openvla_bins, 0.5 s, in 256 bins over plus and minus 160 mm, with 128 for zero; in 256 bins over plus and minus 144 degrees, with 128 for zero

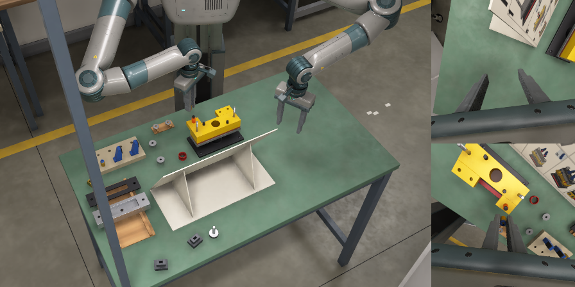R -96 -140 1859, -3 64 77, -52 64 -56, 15. L 263 -67 1782, -2 64 76, -85 -42 33, 68. Base. Camera 1506, 2 -64 -77

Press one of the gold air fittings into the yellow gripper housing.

196 129 167 128 128 128 0 129 128 128 128 128 128 135 128 128 128
